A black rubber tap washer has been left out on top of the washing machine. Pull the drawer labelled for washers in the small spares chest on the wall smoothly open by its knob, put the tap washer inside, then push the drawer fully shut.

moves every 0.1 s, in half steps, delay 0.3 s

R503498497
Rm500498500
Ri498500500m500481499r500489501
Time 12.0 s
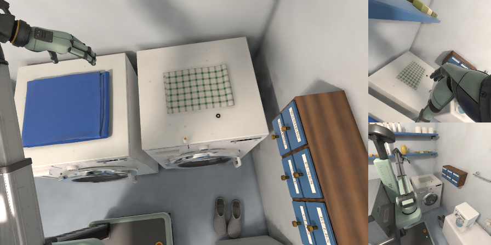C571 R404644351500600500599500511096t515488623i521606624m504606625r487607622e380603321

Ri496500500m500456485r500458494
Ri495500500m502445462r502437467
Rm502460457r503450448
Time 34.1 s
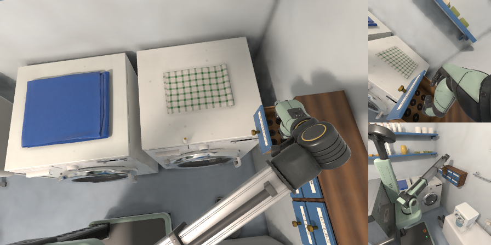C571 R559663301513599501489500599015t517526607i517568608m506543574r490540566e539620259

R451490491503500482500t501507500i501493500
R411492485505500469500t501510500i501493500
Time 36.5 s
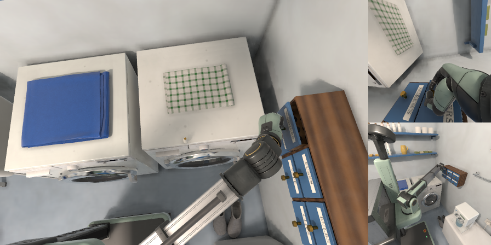C571 R565684302564577507489500599000t518538606i518557608m507543575r490540566e520647256

R512498498
hold
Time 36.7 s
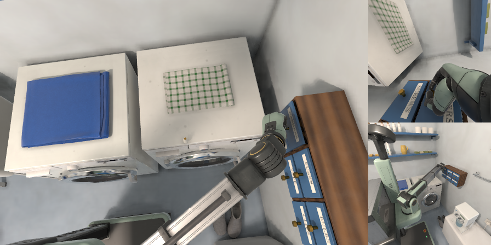C571 R567684303564576507489500599000t518537607i518557608m507543575r490540566e522647256

Rt498499500
hold
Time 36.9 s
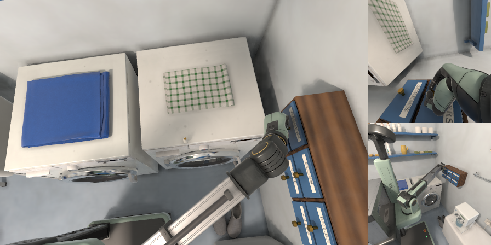C571 R568684303564576507489500599000t518537606i518557608m507543575r490540566e522647257

Ri500499500
R505498496t498497501i500502501
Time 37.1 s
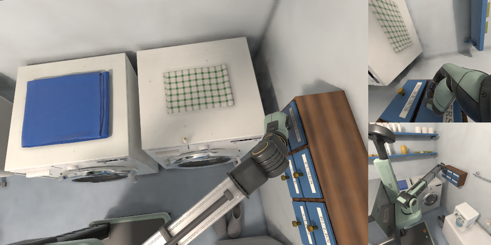C571 R568684303564576507488500599000t518537606i518557608m507543575r490540566e522647257

R492498496t497492501i499507500
R475496494t497487501i499512500
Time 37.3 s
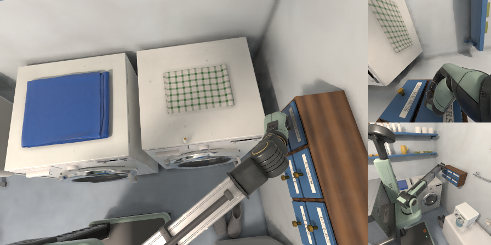C571 R568684303564576507488500599000t518537606i519557608m507543575r490540566e522647257

R444490491t497485501i498514500
R416482488t499487501i498510500
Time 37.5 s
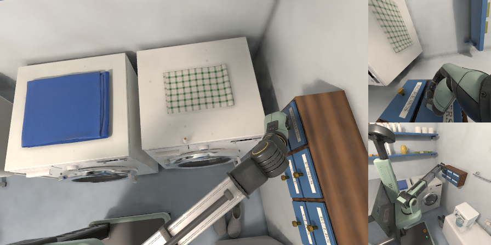C571 R568684303564576507489500599000t518537606i519557608m507543575r490540566e522647257

R394472486t500492500i499508500
R386466485
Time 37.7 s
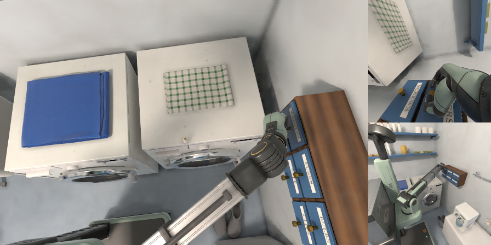C571 R566684302564576507489500599016t516525607i517568608m506543575r490540566e520647256

R387464484
R394464486
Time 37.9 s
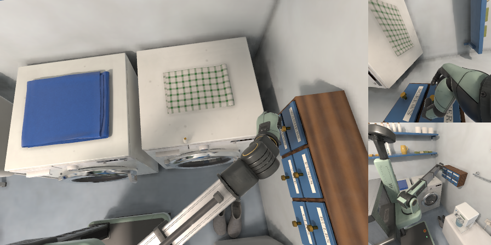C571 R558682302564576507489500599025t515518607i516574608m506543575r490540566e512646255

R414470488
R436478492
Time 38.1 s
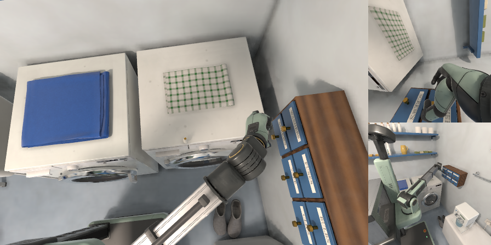C571 R551680301564576507489500599027t516517607i516576608m506543575r490540566e508645254

R464486493
R484492495
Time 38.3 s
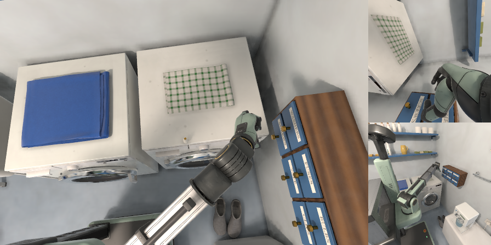C571 R541677300564576507489500599028t516517607i516576608m506543575r490540566e497642252

R495496497
hold
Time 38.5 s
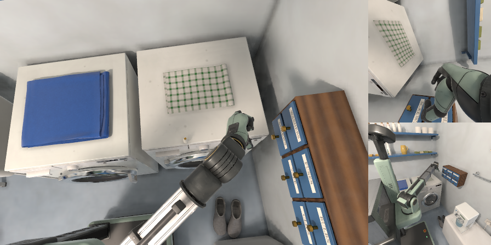C571 R537676299564576507489500599028t516517607i516576608m506543575r490540566e493641251

hold
hold
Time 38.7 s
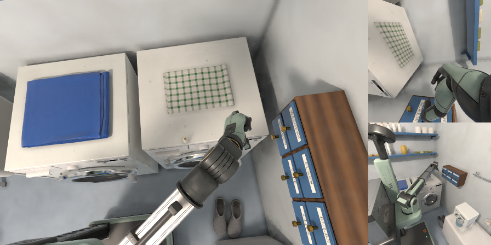C571 R536676299564576507489500599028t516517607i516576608m506543575r490540566e493641251

hold
hold
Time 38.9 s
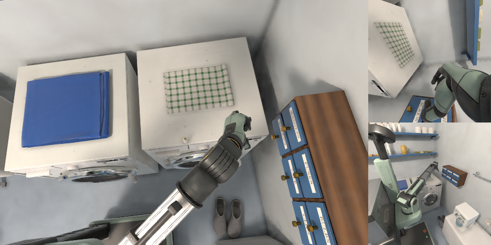C571 R536675299564576507489500599028t516517607i516576608m506543575r490540566e493640251

hold
hold
